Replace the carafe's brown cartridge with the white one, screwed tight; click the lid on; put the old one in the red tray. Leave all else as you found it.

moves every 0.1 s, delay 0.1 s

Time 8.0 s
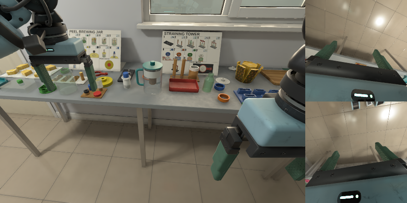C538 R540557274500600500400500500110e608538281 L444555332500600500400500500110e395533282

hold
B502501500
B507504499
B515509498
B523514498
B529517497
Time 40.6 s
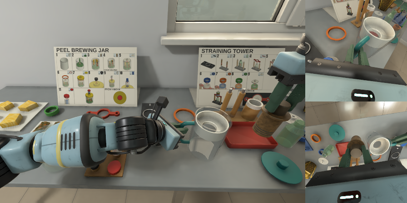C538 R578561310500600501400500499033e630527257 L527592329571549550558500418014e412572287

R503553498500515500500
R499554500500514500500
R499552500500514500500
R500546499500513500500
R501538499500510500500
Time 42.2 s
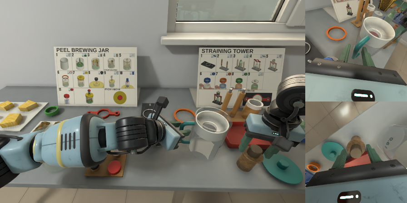C538 R579599310500600500405500532060e634542256 L527592329571549550558500418044e413572287

hold
R500493500500498500500 L495497497
R500480500500495500500 L486491491
R500465500500492500500e499486499 L476486486e475491493
R500453500500489500500e498481500 L468483484e468487490
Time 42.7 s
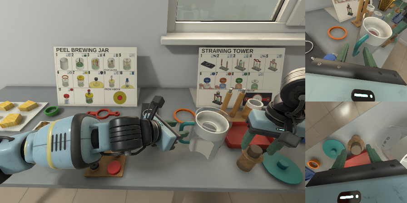C538 R579590310500600500403500525060e633539255 L521589326571549550558500418044e406570285

R491454503500487500500e492481508 L460483488e461486485
R476464508500486500500 L454486493e456485479
R461477513500485500500 L450489497e454483474
R452490517500486500500 L448489499e454481470
R449498518499487500500 L448489500e457480466
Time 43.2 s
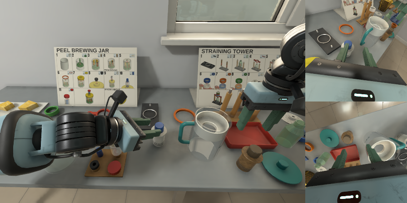C538 R561573316500600500400500496060e623530267 L493580322571549550558500418044e383561273

R448499517500487500500 L449488501e461480463
R447499517501488500500 L455490501e468482466
R448499517500488500500 L466493500
R448499517500487500500 L479495500
R448499517501487500500 L491497500
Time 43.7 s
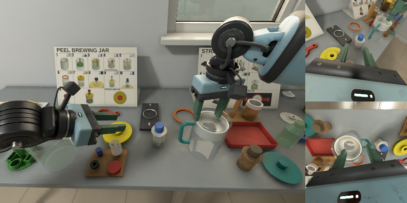C538 R532573326500600500404500472060e599528284 L474576322571549550558500418044e368554257

R449499517501487500500
R449499517500487501500
R454507515500487501500
R463522513501486500500e464509508
R477531509501488500500e477513506
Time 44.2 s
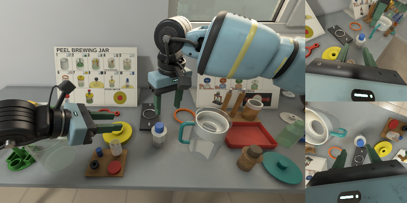C538 R509577333500600500413500450060e573530292 L474576322571549550558500418044e367554257

R491531504501492501500e494515504
R499522501 L501500500
R502509500500499500500
R501502499
hold
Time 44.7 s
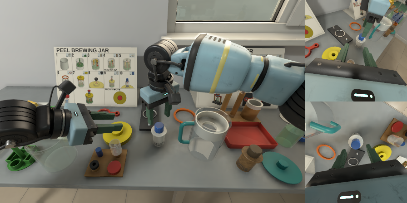C538 R506586334500600500417500444060e571535293 L474576322571549550558500418044e367554257

R500500500
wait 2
R501513500
R501525501
R501529501
R500525500
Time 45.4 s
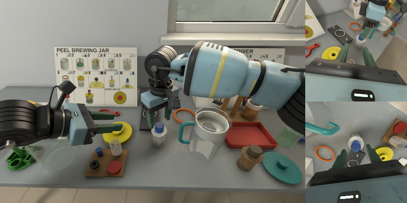C538 R506595334500600500417500444060e572539294 L474576322571549550558500418044e367554257

R500515500
hold
hold
R500500499500500500460
R500500499500500500460
R500500500500500500460
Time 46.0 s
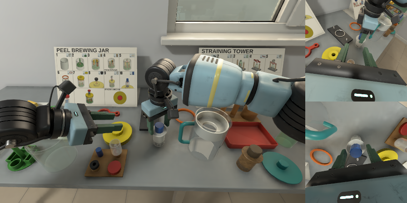C538 R506599334500600500417500444053e572541294 L474576322571549550558500418044e367554257

R500500500500500500460
R500500500500500500467
hold
R500498500
R500488500
R500477501
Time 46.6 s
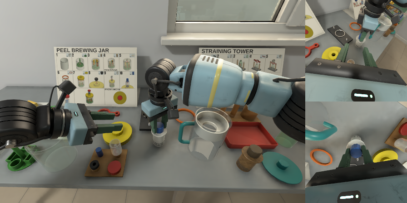C538 R506597334500600500417500444033e572540294 L474576322571549550558500418044e367554257

R501473501
R501476500
R500486500
hold
R500500500
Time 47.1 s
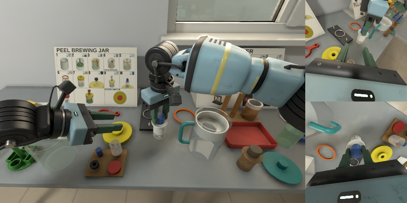C538 R507587334500600500417500444033e572536293 L474576322571549550558500418044e367554257

hold
R500497500
R500487500
R500475499500499500500 L502500500
R502462499500498500500 L511502499
R505454499500497500500 L523504498
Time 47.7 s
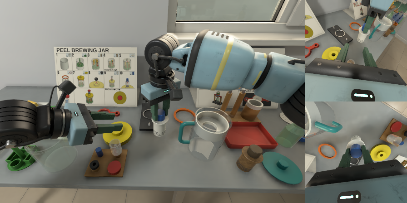C538 R507579334500600500418500443033e571531293 L475576322571549550558500418044e369554259

R515454498500497500500e508475493 L533505498
R526460496500497500500 L538506498
R537468493500497500500 L540506498501500500500e528512528
R544476491500497500500 L540505498e530511527
R547481491500497500500 L540506497e533512526
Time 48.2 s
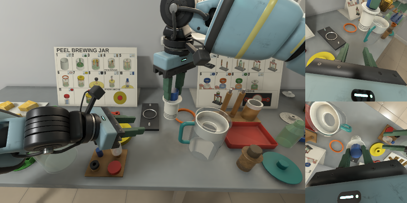C538 R520558332500600501421500438033e584521288 L494580321572548550557500418044e383561273

R548485492500497500500 L540507498e535513524
R548487492500497500500 L538508501e535513521
R545490492499498500500 L535511503e533513517
R531502495499498500500 L527513505e526511511
R515513497500498499500 L517511507
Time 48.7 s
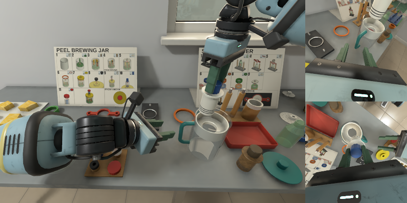C538 R546551327499600500425500434033e603521280 L515584321571549550557500418044e401567284

R505511499500499499500 L508507505
R501503500
hold
hold
hold
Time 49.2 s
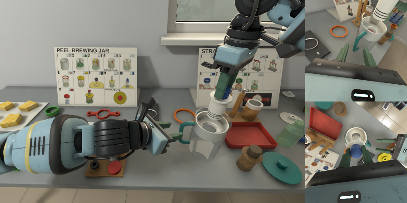C538 R548555327500600500426500433033e605523280 L519587323572548550557500418044e403569285

R500506501 L505503505
R500512501 L511507510500501500500
R500516500 L515510512
R500516500 L515511512
R500514500 L514510510
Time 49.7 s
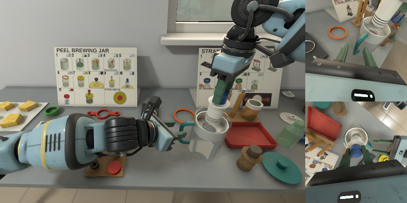C538 R548562327500600500426500433033e606526280 L525592328572548550557500418044e409571286

R500512500 L512508508
R500506500 L506505504
L502501501
L500499500
hold
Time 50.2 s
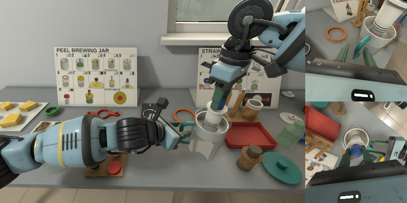C538 R548565327500600500426500433033e606528280 L528593330572548550557500418044e413573287

R500501500 L500500500500500500460
R500505499 L500500500500500500460
R500510499 L500500500500500500463
R500513500
R500515500
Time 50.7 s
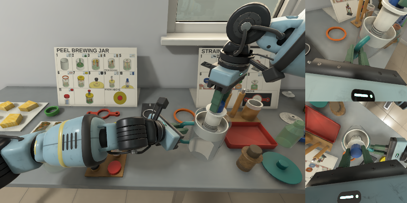C538 R548569327500600500426500433033e607530280 L528593330572548550557500418014e413573287

R500521500
R500527500e503510500
R500526500e503509500 Le499497501
R500521500e503509500
R500516500e501506500
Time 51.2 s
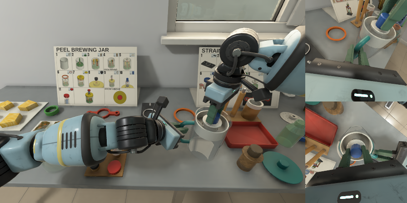C538 R548583327500600500426500433033e609535280 L528593330572548550557500418014e412572287

R500513500
R500506500
hold
hold
R501504500500516500500
R501504500500534500500
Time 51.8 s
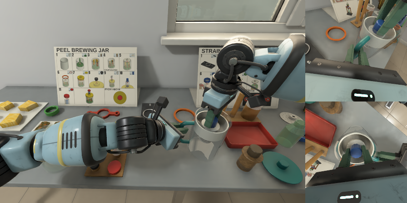C538 R548583327500600500423500436033e609536280 L528593330572548550557500418014e412572287

R501504500500544500500
R501504500500549500500e501497499
R501504500500552500500e500496499
R501504500500552500500e501498499
R501504499500552500500e501499499
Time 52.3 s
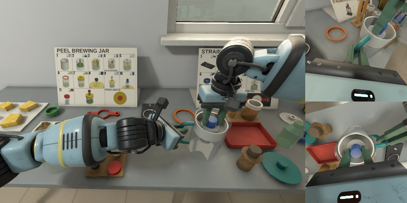C538 R548583327500600500402500518033e609534280 L528593330572548550557500418014e413572288

R501504499500552500500e501498499
R501504499500552500500e501498499
R500504500500552500500e500496499
R500504500500553500500
R500504499500553500500
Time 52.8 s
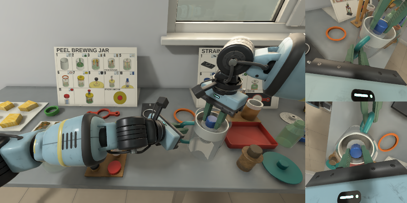C538 R548583327500600500470500596033e608531280 L528592330572548550557500418014e412571288

R500504499500552500500
R500504500500552500500
R500503500500552500500e500495499
R500503500500552500500e500494499
R500503500500552500500e500496499
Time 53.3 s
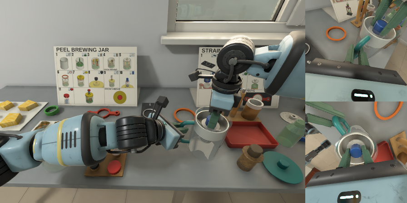C538 R547584327500600500556500583033e608530279 L528593330572548550557500418014e412572287

R500503500500552500500e500497499
R500503500500552500500e500497499
R501503500500552500500e500496499
R501503500500552500500e500496499
R501503500500552500500e500496499
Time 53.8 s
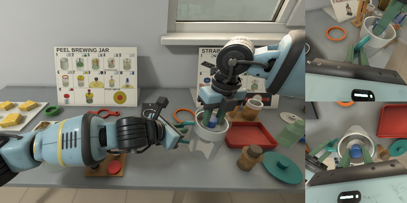C538 R548584327500600500600500499033e608527279 L528593330572548550557500418014e413572287

R501503500500552500500e500496499
R501503500500552500500e500496499
R501503500500552500500e500496499
R501503500500552500500e499496499
R501503500500552500500e499495499
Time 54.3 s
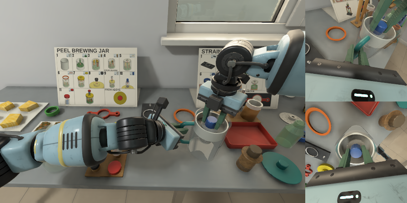C538 R548585327500600500554500416033e608525279 L528593330572548549557500418014e413572288

R501503500500552500500e499495499
R501503500500548500500e499495499
R501503500500541500500e499496499
R501503500500524500500
R501503500500508500500
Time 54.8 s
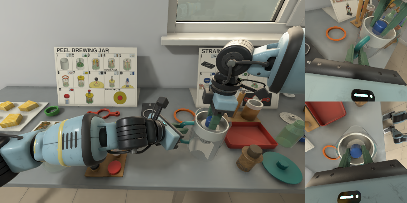C538 R548584327500600500473500404033e607522278 L528593330572548549557500418014e412572287

R501503500500502500500
hold
hold
R501503500500500500514
R501503500500500500512
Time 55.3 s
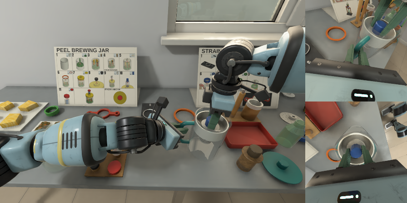C538 R548584327500600500470500405037e607522278 L528593330572548549557500418014e412572287

hold
hold
R500499500500497500500
R500499500500483500500
R500500500500468500500
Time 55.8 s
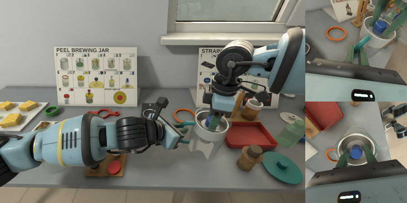C538 R548585327500600500481500402045e607523278 L528593330572548549557500418014e412572287

R500500500500458500500
R500500500500452500500
R500500500500449500500e501504501
R500500500500449500500e501503500
R499499500500449500500e501504500
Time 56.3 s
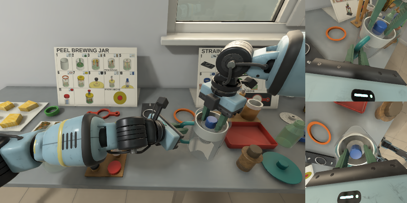C538 R548585327500600500565500424045e608526278 L528593330572548549557500418014e412572287

R500500500500449500500e501506501
R500500500500449500500e501505501
R500501500500448500500e501505501
R500500500500448500500e501505501
R500499500500449501500e502504500
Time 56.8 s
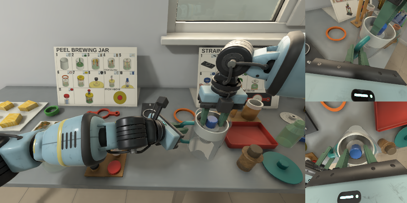C538 R548585327500600500599500513045e608529279 L528593330572548549557500418014e412572287

R500500500500449500500
R500500500500449500500
R500500500500449500500
R500500500500449500500
R500500500500449500500e500501500
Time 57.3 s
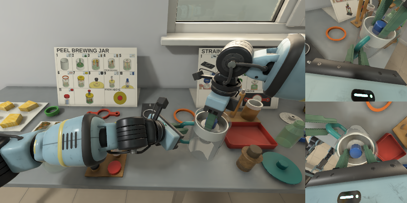C538 R548585327500600500545500589045e609532280 L528593330572548549557500418014e412572287

R500500500500448500500
R500499500500449500500
R500499500500449500500
R500500500500449500500
R500500500500449500500e500500500
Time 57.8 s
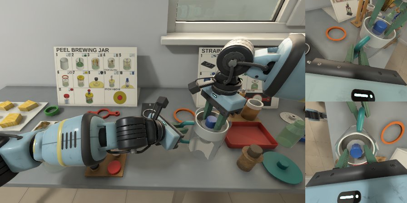C538 R548584327500600500450500587045e609533280 L528593330572548549557500418014e412572287

R500500500500449500500
R500500500500449500500
R500500500500448500500
R500500500500448500500
R500500500500449500500e500501500
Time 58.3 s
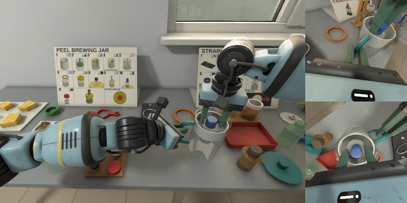C538 R548584327500600501400500496045e609535280 L528593330572548549557500418014e412572287

R500500500500450500500
R500499500500453500500
R500500500500460500500
R500500500500476500500
hold
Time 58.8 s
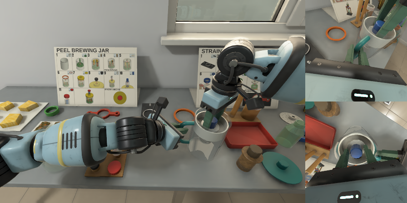C538 R548584327499600500424500435045e609537280 L528593330572548549557500418014e412572287

R500500500
hold
R500500500500500500460
R500500500500500500460
R500500500500500500460
hold
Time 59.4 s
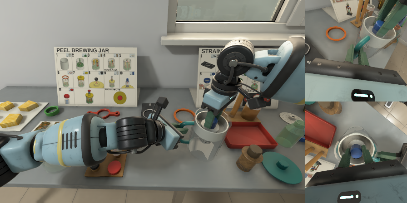C538 R548584327499600500425500434033e609537280 L528593330572548549557500418014e412572287

R500500500500503500500
R500500500500517500500
R500500500500532500500e500496500
R500500500500543500500e499494499
R500500500500548500500e499495500
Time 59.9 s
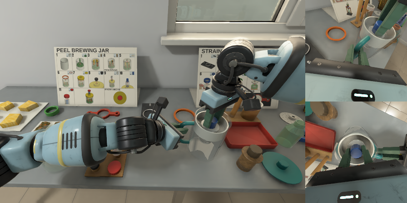C538 R548584327499600500407500463033e609536280 L528593330572548549557500418014e412572287

R500500500500551500500e499497500
R501500501500551500500e499497500
R501500500500551500500e499496500
R501500500500552500500
R501500500500552500500
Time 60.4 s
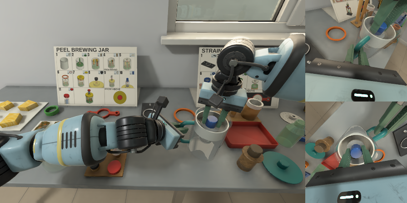C538 R548584326500600501417500556033e609533280 L528593330572548549557500418014e413571287

R501500500500551500500
R501500500500551500500e499496500
R501500500499552500500e499493499
R501500500500552500500
R501500500500551500500
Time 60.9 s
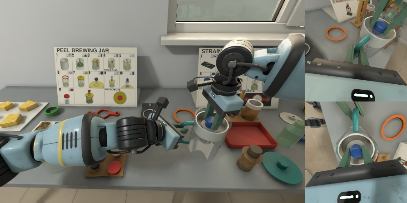C538 R547584327500600500502500600033e608531279 L528592330572548549557500418014e413571287

R501500500500551500500
R501500499500551500500
R501500499500552500500e500494499
R501500499500551500500e499493499
R501501499500551500500e499494499
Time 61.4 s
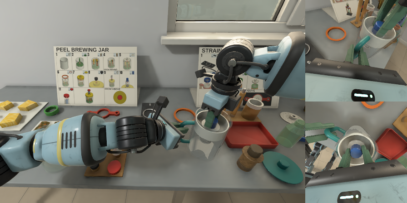C538 R547585327500600500584500554033e608530279 L528593330572548549556500417014e412572287

R500501499499552500500
R501501499500551500500
R501501499500551500500
R500501499500551500500
R500501499500551500500e499493499
